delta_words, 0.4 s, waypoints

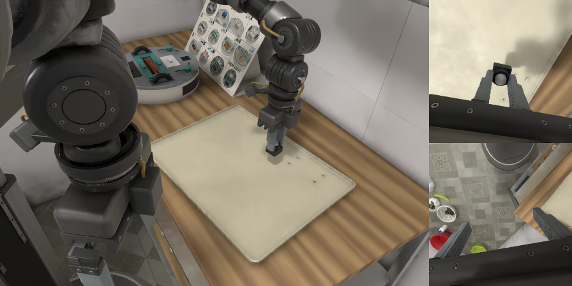R -96 333 219, 0 100 0, 16 0 99, 110. L 162 579 688, 0 100 0, 73 0 68, 26. Base. Camera 668, 0 64 76, 100 0 0

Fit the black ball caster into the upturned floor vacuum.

R away 1 L left 73 up 23 away 150 cw 8 close 26 B500500500
